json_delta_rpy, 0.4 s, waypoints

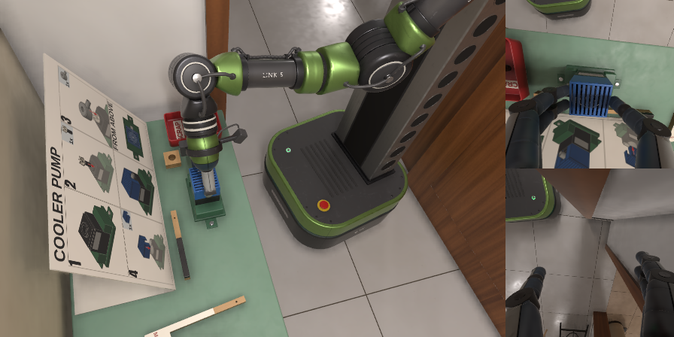R 453 -357 714, 0 0 -100, 100 0 0, 126, tips 0 -75 146, 12 74 147, -12 74 147. L 629 162 876, 0 1 -100, 20 98 1, 55, tips 0 36 146, 12 -36 147, -12 -36 147. Camera 780 554 1624, -29 -42 -86, -89 45 8

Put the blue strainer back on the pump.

{"right": {"position": {"x": -0.1, "y": -0.2, "z": -0.1}}, "left": {"position": {"x": -0.1, "y": -0.2, "z": 0.8}, "grip": 0.56, "thumb": {"thumb_x": 0.0, "thumb_y": 9.6, "thumb_z": 0.1}, "index": {"index_x": 0.0, "index_y": -8.9, "index_z": 0.1}, "middle": {"middle_x": 0.0, "middle_y": -8.8, "middle_z": 0.0}}}
